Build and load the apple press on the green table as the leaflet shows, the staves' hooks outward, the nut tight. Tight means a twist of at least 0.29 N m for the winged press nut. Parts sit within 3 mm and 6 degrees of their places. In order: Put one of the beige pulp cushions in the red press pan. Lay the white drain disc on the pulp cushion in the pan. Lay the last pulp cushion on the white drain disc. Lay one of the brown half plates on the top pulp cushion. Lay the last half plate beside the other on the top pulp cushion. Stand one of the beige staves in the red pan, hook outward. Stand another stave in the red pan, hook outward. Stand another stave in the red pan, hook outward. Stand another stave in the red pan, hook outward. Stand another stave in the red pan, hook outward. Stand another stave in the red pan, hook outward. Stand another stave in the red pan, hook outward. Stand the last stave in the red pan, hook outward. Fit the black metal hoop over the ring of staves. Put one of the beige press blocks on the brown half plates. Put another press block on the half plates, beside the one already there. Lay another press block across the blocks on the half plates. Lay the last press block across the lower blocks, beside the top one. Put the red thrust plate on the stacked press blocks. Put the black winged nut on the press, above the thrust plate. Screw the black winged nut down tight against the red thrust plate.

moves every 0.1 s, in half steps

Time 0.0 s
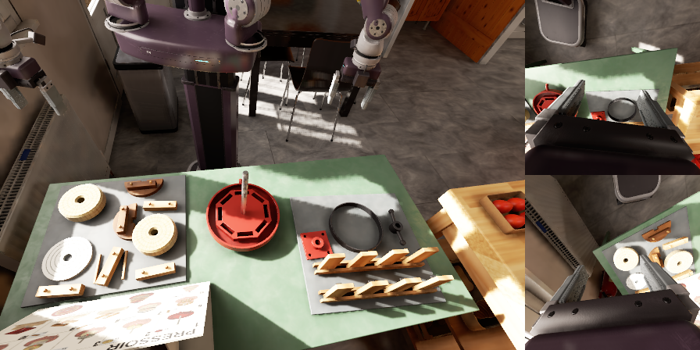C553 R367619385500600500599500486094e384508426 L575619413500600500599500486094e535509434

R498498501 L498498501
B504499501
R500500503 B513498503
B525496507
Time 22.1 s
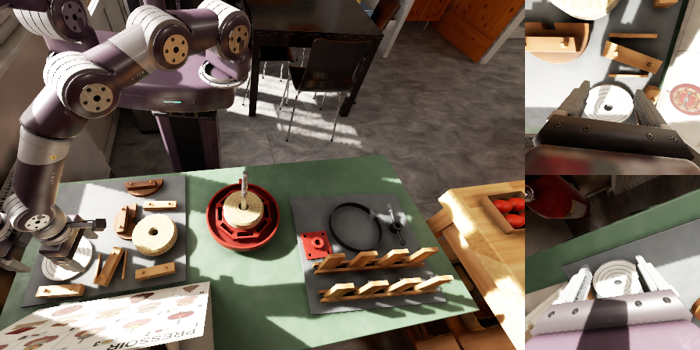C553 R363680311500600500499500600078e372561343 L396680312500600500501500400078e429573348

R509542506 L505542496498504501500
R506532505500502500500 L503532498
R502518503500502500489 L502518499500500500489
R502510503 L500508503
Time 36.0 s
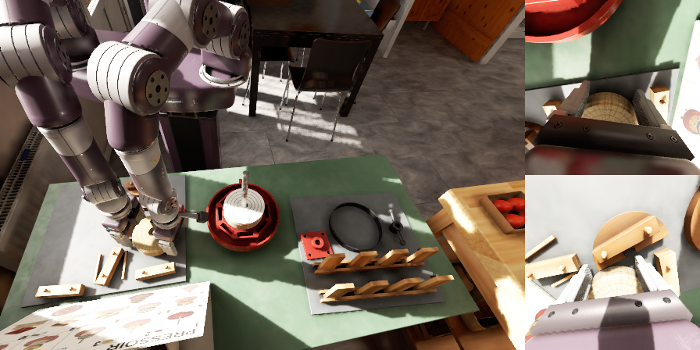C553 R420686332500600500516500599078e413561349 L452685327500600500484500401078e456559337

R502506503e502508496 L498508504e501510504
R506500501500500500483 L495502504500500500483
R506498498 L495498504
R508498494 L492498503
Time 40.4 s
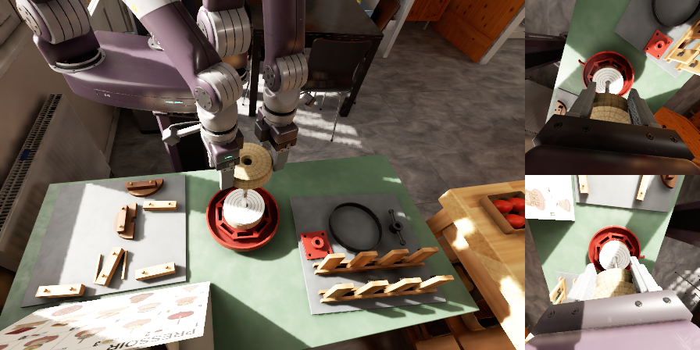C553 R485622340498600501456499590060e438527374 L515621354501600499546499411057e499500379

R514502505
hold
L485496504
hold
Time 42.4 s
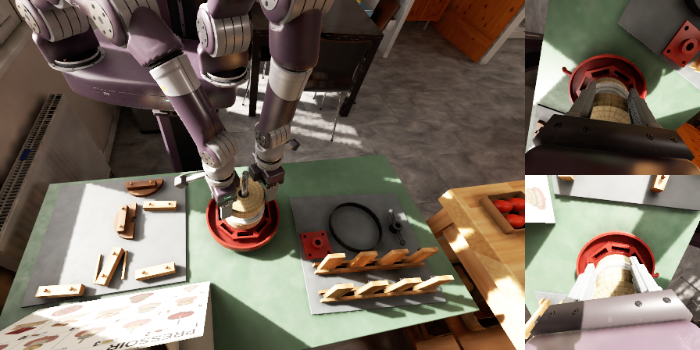C553 R484659340498600501456498590060e447549367 L514658354502600501546500411057e513529354

R514544505 L487546500
R515526506 L487530500
R514514505 L488516501
R511502504 L492506503
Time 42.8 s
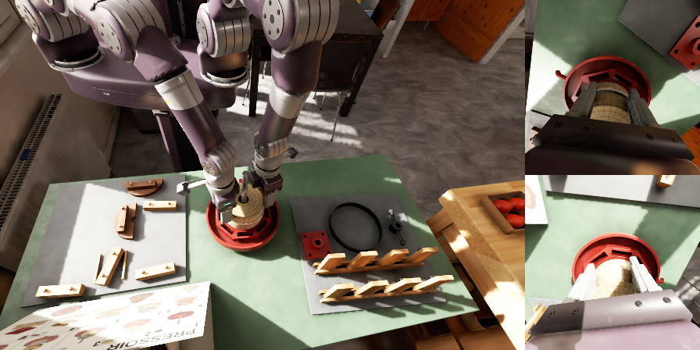C553 R484665340499600501456499590060e448555367 L514664354501600500546499411057e515537351

R507502502 L496502505
R502500499 L503500508
R496498495 L506500508
R490494497 L508496507
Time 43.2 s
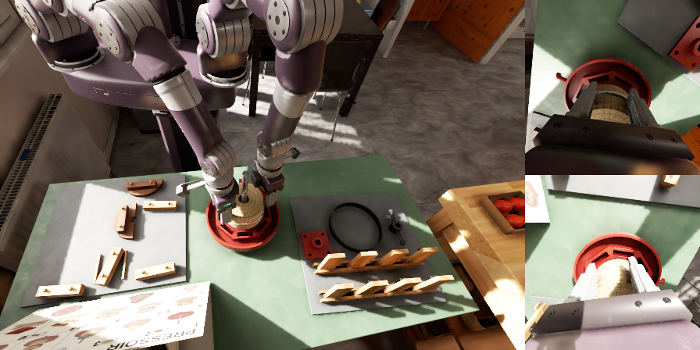C553 R484665339500600500455500590056e447555366 L515665355500600500544500410056e517538352

R490492500 L504492505
L500492503
hold
hold
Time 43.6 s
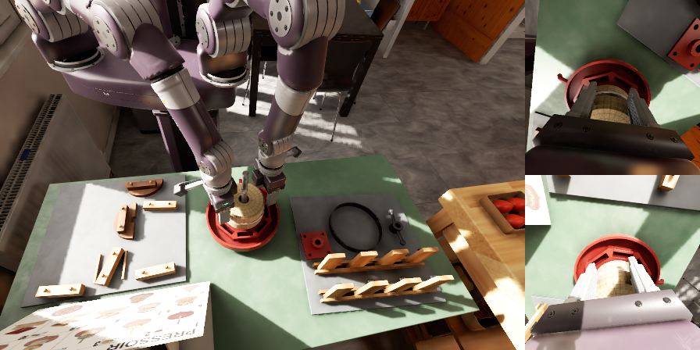C553 R483664339500600500455500590056e447554366 L516664355500600500544500410056e517537353

hold
hold
hold
R496498501 L497498502
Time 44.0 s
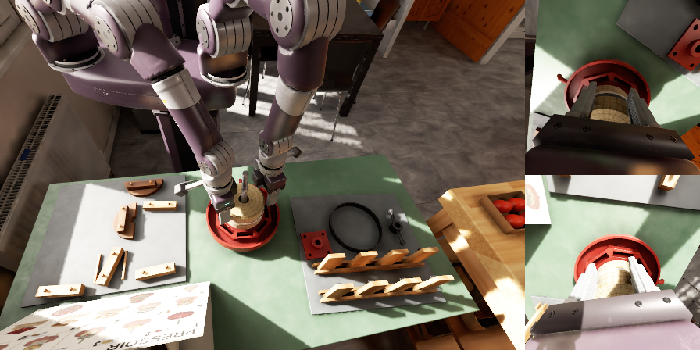C553 R483664339500600500455500590056e447554366 L516664355500600500544500410056e517537353

R494498502
R497498502
hold
hold
R500474503 L498474504
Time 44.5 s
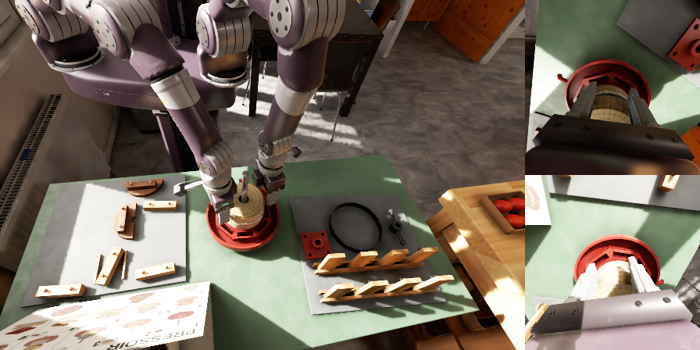C553 R483664339500600500455500590056e447553366 L516663355500600500544500410056e517537352

R498450504 L498450504
R484450502500504500500 L498450504
R468460497500510500500 L498460504
R436476486501518502500 L497478502
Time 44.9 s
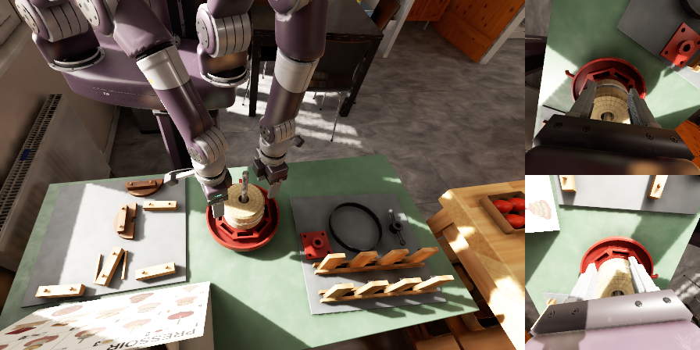C553 R478654338500600500460500592056e444544367 L516654356500600500544500410056e515527357

R408488475501526502500 L498492501
R397498473500530500500
R396502476500530500500
R397506477501530502500
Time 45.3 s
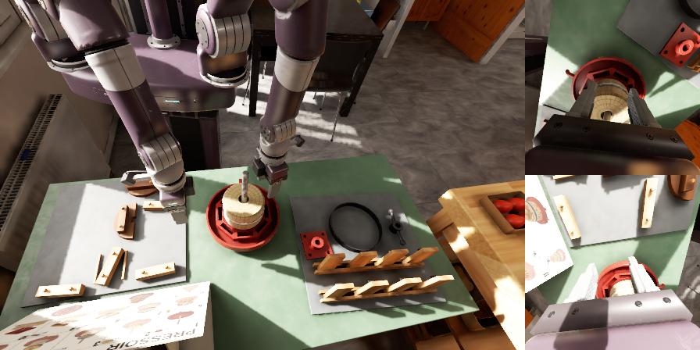C553 R456654332501600500482500598056e432538361 L516654355500600500544500410056e514526357

R399510479500530503500
R399512479498530501500
R397512477498530501500
R393512475500530503500
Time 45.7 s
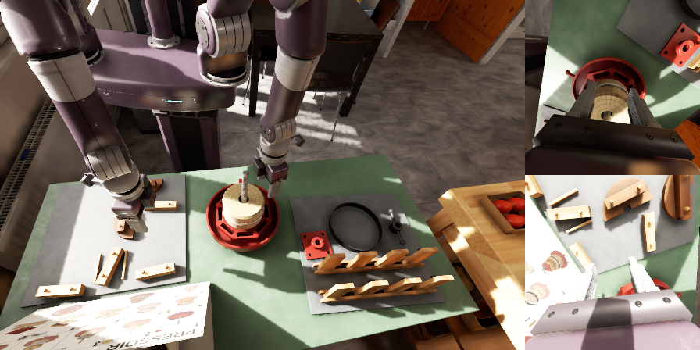C553 R437656328501600500502500600056e420537355 L516654355500600500544500410056e515526357

R392514477501530502500
R393514475500530500500
R395516477498530501500
R395518477500530503500
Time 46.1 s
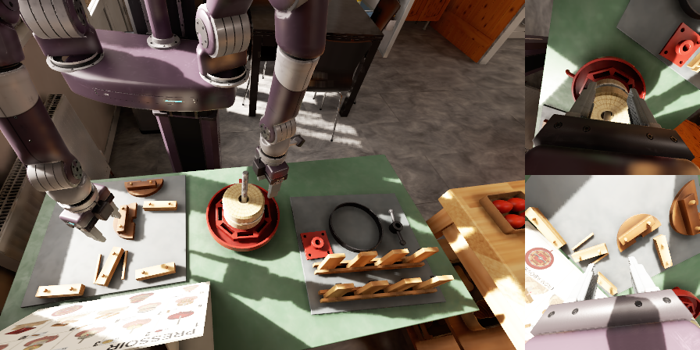C553 R411660322501600501527499596056e406538349 L516654355500600500544500410056e515526357

R393518475500530503500
R395518477498530501500
R397518477498530501500
R396516479500530503500
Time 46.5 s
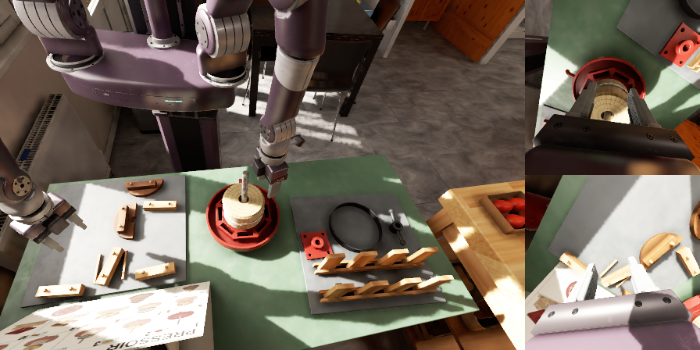C553 R388664316501600501549499587056e390542344 L516653355500600500544500410056e515526357

R396512476500530503500
R395512474500530503500
R393512478500530503500
R392512477498530501500
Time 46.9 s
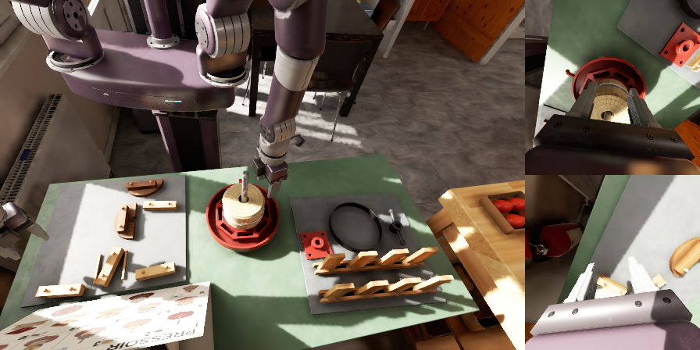C553 R366667311501600501567499574056e374547343 L516653355500600500544500410056e515526357

R392514474498530501500
R395514474500530503500
R396514476500532503500
R396516479500530503500
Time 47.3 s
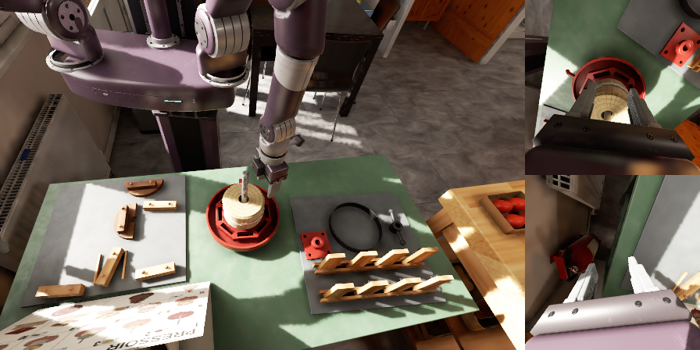C553 R346670306501600501581499559056e360555343 L516653355500600500544500410056e515526357

R399516479500530503500
R407514480497528502500
R419512483497524502500
R438508487500518503500
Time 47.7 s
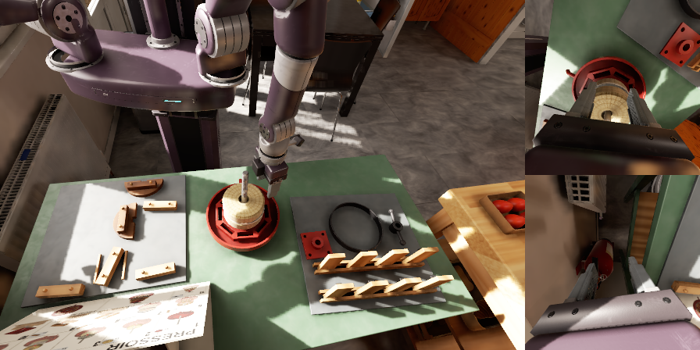C553 R324673301501600500592499539056e350566344 L516653355500600500544500410056e515526357

R457506490500512503500
R478502494498506501500
hold
hold
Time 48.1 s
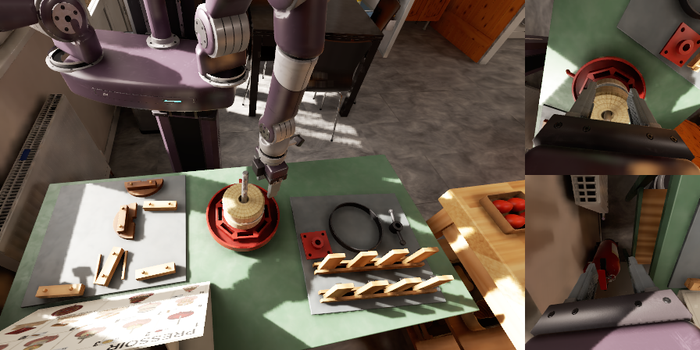C553 R319674300501600500594499535056e347571345 L516653355500600500544500410056e515526357

hold
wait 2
L501500502
R503500500 L503500500
hold
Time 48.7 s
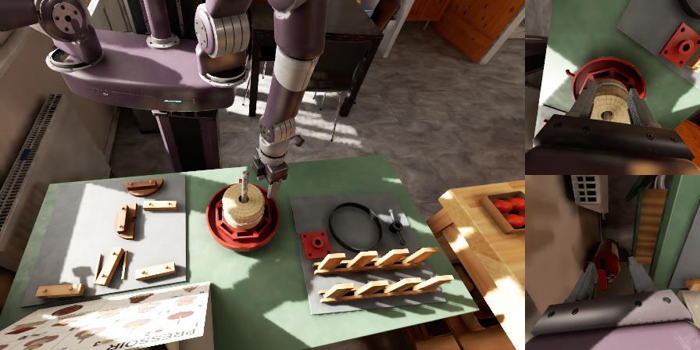C553 R319674300500600500594500535056e347571344 L516654355500600500544500410056e515527357

R501498502
hold
hold
B500502500
B499508498
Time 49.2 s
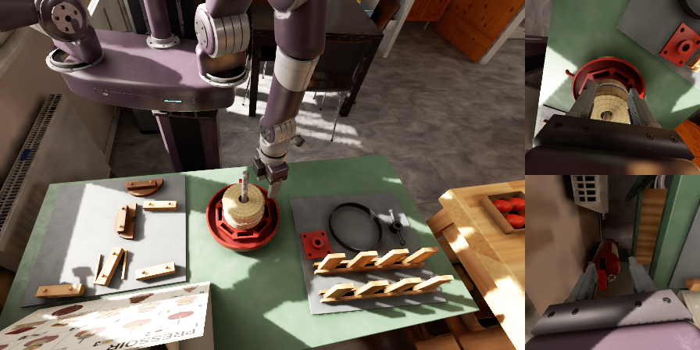C553 R320674300500600500594500535056e348571344 L516654355500600500544500410056e515527357

B497517496
B495525494
B493533492
B492541491
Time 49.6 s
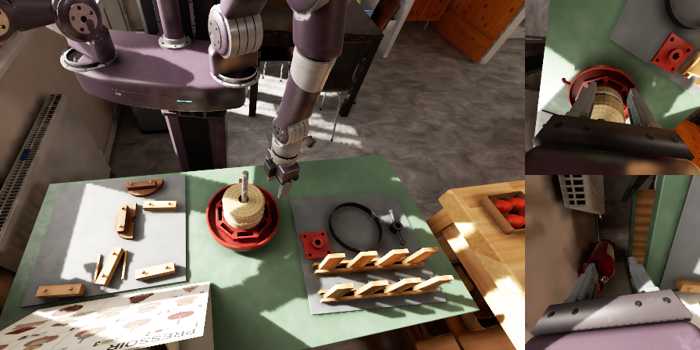C553 R328674304500600500594500534056e357571348 L525653355500600500542500409056e525527358

B491548489
B490554487
B489558486
B488563486
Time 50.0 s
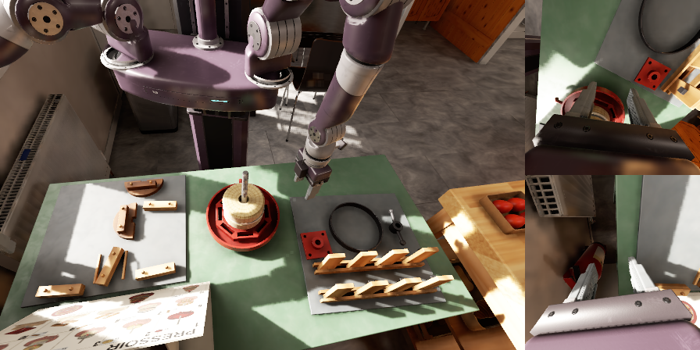C553 R347674311500600500595500530056e378571354 L546653355500600500539500408056e546527357

B488565485
B488568484
B488568484
B488567485
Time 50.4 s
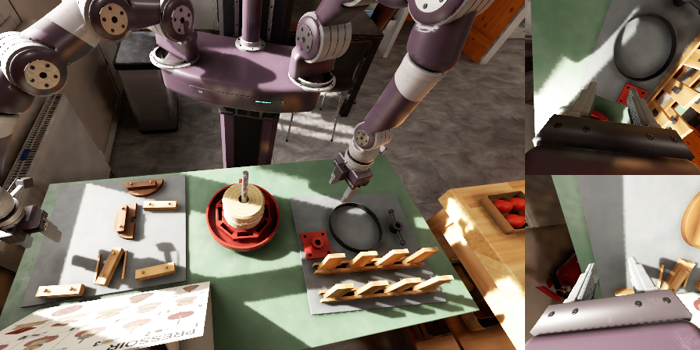C553 R372674319500600500597500525056e404571361 L573654354500600500534500406056e572527356

B488564485
B489561486
B490557487
B490552488
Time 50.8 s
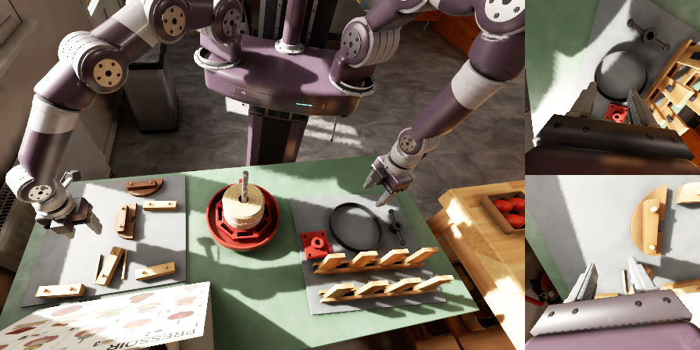C553 R396674326500600500598500521056e429571366 L598654352500600500530500405056e597527354

B491545489
B493538491
B494531493
B495523495
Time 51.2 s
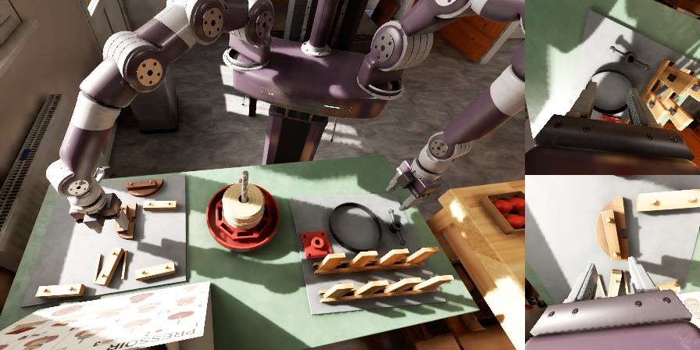C553 R411674330500600500598500518056e445571369 L614654349500600500528500404056e612527352

B497514497
hold
hold
hold
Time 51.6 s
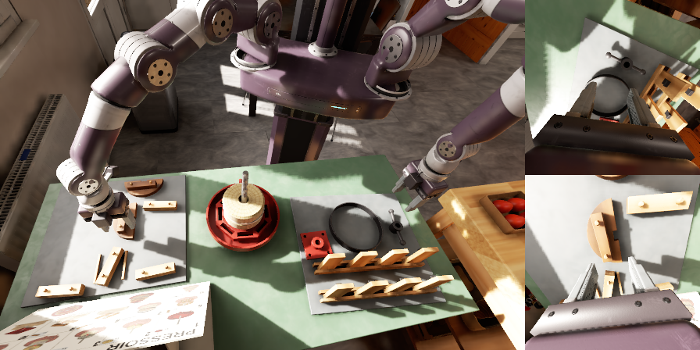C553 R414674330500600500598500518056e449571369 L617654349500600500527500404056e616526351

hold
hold
hold
R498500497500500500484
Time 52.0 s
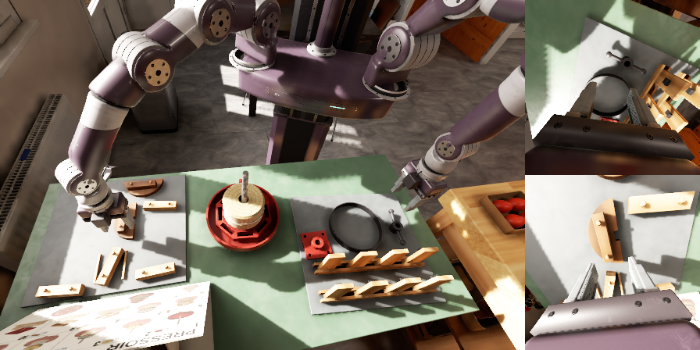C553 R413674330500600500598500518056e449571369 L616654349500600500527500404056e616527351

R490504493500498500500
R491502494
hold
hold
